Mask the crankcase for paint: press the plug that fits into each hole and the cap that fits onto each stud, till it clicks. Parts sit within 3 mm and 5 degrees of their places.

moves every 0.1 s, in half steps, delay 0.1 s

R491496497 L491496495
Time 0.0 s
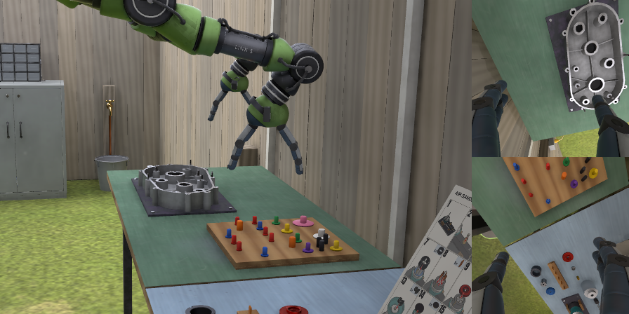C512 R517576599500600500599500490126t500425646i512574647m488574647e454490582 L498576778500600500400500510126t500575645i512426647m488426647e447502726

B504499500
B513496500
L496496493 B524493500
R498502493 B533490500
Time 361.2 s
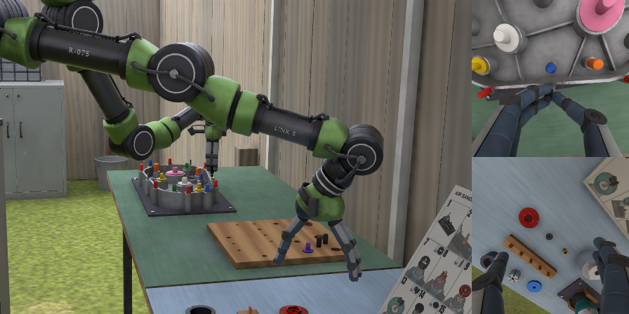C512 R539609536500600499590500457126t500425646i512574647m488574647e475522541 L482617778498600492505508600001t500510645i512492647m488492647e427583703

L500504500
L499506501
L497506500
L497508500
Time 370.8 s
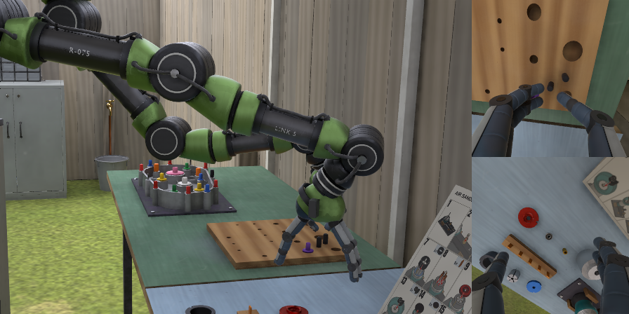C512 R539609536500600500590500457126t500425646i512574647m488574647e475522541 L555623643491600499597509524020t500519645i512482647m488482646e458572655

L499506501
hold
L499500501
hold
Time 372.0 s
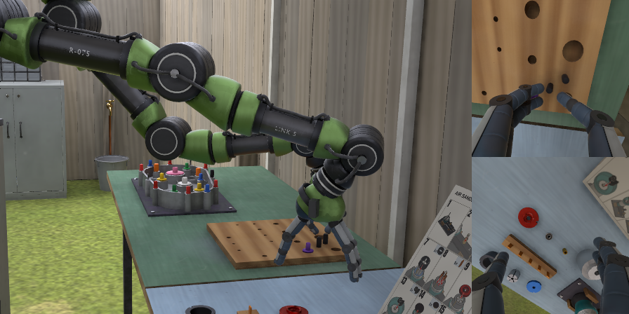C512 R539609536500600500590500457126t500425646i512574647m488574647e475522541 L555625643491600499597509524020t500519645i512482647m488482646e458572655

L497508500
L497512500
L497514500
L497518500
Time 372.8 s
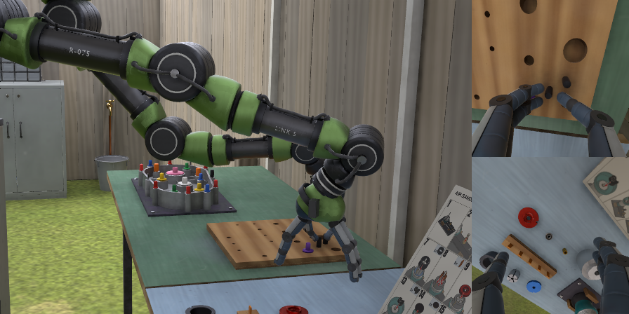C512 R539609536500600500590500457126t500425646i512574647m488574647e475522541 L555630643491600499597509524020t500519645i512482647m488482646e457572655

L497508500
L497504500
L497502500
hold
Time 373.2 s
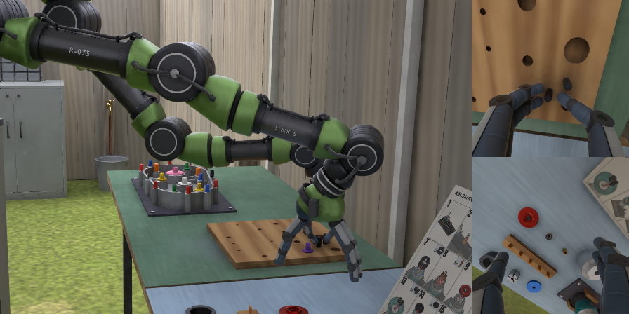C512 R539609536500600500590500457126t500425646i512574647m488574647e475522541 L555631643491600499597509524020t500519645i512482647m488482646e457572655

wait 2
Lt500496500i500505500m500505500
hold
Li500505500
Lt500496500i500505500m500505500
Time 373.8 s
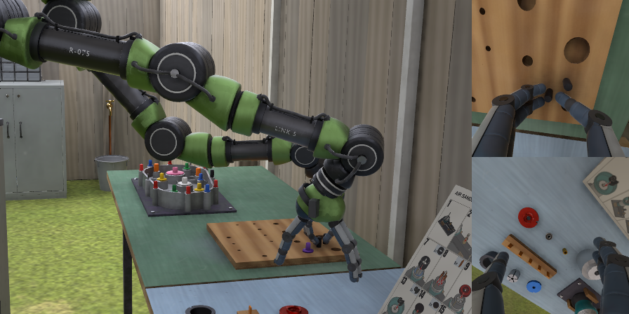C512 R539609536500600500590500457126t500425646i512574647m488574647e475522541 L555631643491600499597509524013t500516645i512486647m488485646e457573655

Lt500496500i500505500m500505500
Lt500496500i500505500
Lt500496500i500505500m500505500
Lt500496500i500505500m500505500
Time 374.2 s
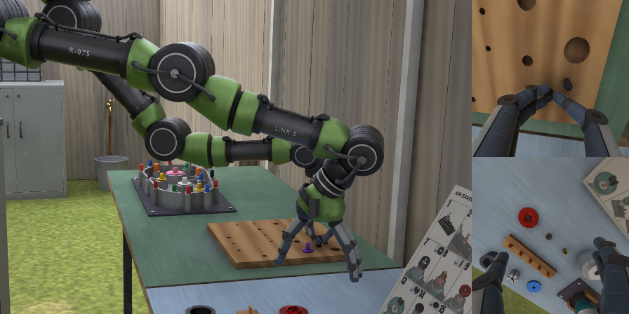C512 R539609536500600500590500457126t500425646i512574647m488574647e475522541 L555631643491600499597509524004t500512645i512491647m488490647e457573655

Lt500499500i500501500m500501500
Lt500497498i500502498m500502498
Lm500502498
Lt500495498i500504498m500505498
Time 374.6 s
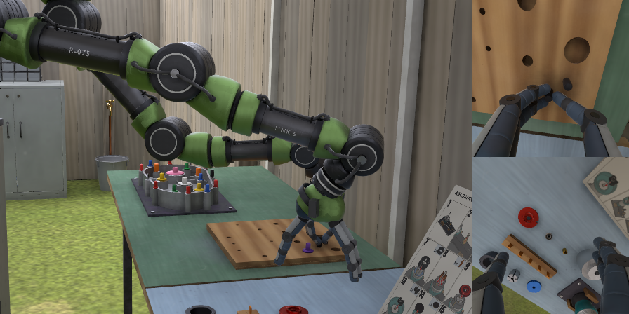C512 R539609536500600500590500457126t500425646i512574647m488574647e475522541 L555631643491600499597509524002t500511645i512492647m488491647e457573655

Lt500496499
hold
Li500500501
L499492501
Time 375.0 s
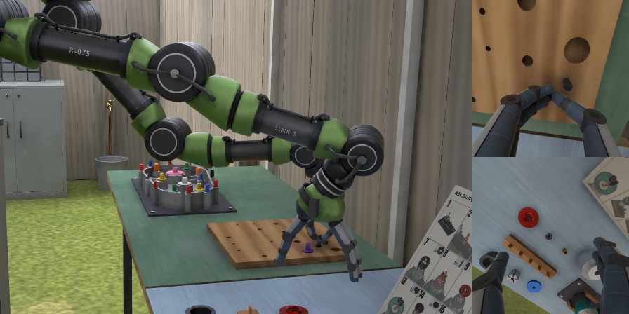C512 R539609536500600500590500457126t500425646i512574647m488574647e475522541 L555631643491600499597509524000t500510645i512495645m488491647e457573655

L499486501
L499476501
L497470500
L497462500
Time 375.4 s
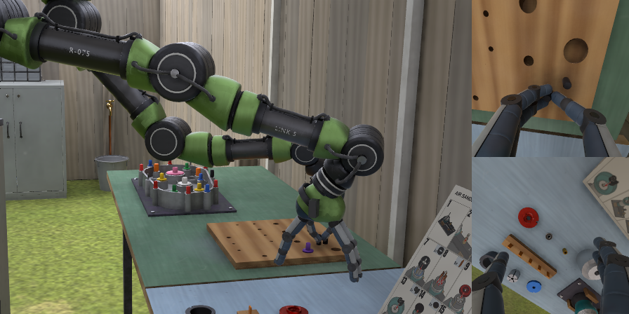C512 R539609536500600500590500457126t500425646i512574647m488574647e475522541 L555629643491600499597509524000t500509645i512494646m488491647e457572655

L496456502
L497444503
L496436504500498500500
L486430515500494500500
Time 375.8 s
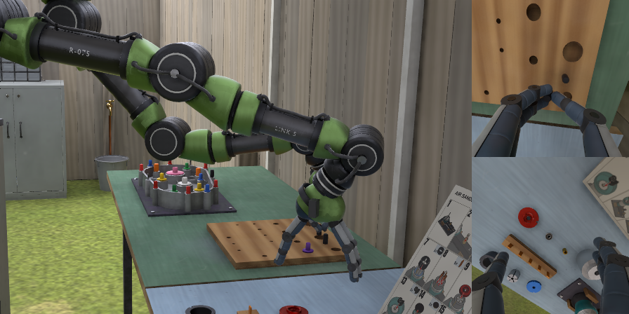C512 R539609536500600500590500457126t500425646i512574647m488574647e475522541 L555622643492600499597508524000t500509645i512494646m488491647e457572655

L470430529500488500500
L448440553500480500500
L430454572500474500500
L415468585500470500500
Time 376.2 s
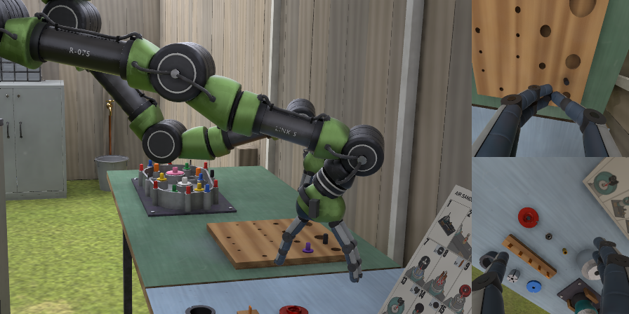C512 R539609536500600500590500457126t500425646i512574647m488574647e475522541 L550612648492600498595508531000t500509645i512494646m488491647e455574656

L405478589500468503500
L400484592500466503500
L398486594500464503500
L400486595501464501500
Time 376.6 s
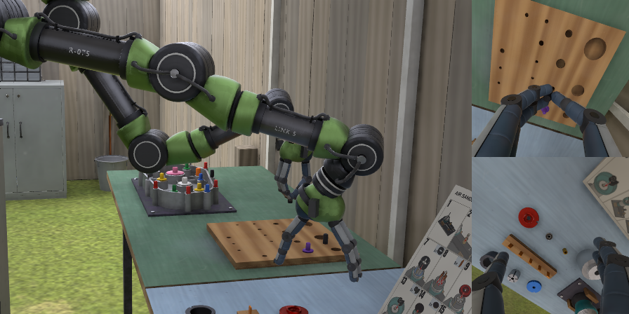C512 R539609536500600500590500457126t500425646i512574647m488574647e475522541 L535608663493600496588508548000t500509645i512494646m488491647e445582662

L398488597501464501500
L398488597501466501500
L397492598500466503500
L398494597500466503500
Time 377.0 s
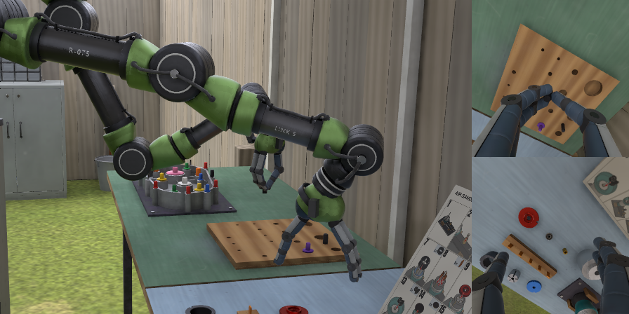C512 R539609536500600500590500457126t500425646i512574647m488574647e475522541 L519606678494600495576508564000t500509645i512494646m488491647e434588667

L400500598500464503500
L401504596501464501500
L400506598501464501500
L400504595500464500500
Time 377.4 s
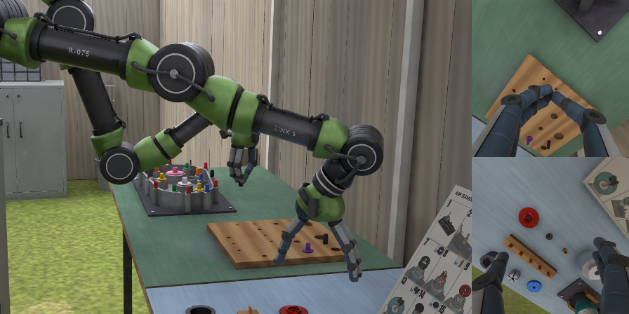C512 R539609536500600500590500457126t500425646i512574647m488574647e475522541 L503606694494600494562509578000t500509645i512494646m488491647e424592671

L400502592500466500500
L399498589501466501500
L399494589501466501500
L399494589501464501500
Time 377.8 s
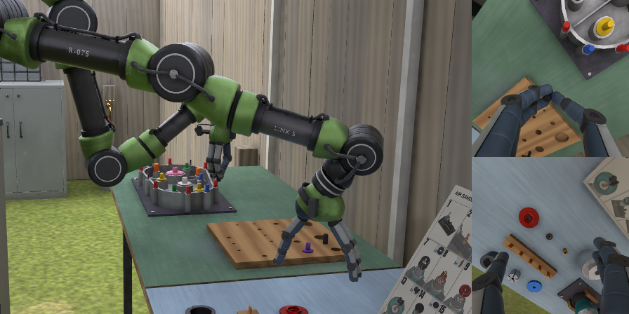C512 R539609536500600500590500457126t500425646i512574647m488574647e475522541 L487606709496600492546509589000t500509645i512494646m488491647e414595673

L401496591501464501500
L404500594501464501500
L405504595501466501500m500506498
L407504596501466501500
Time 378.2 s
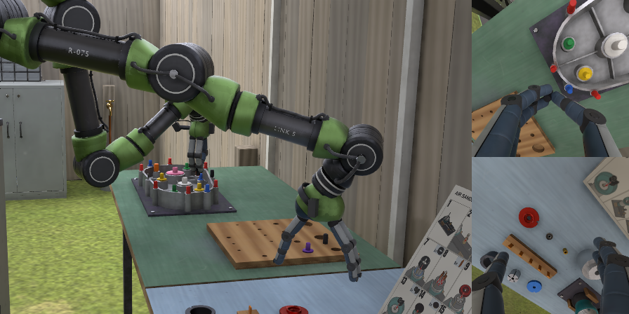C512 R539609536500600500590500457126t500425646i512574647m488574647e475522541 L472606724497600492527509596000t500509645i512494646m488491647e408596674

L404504596501466501500
L401504594501464501500
L398506591501464501500
L402504587501466501500
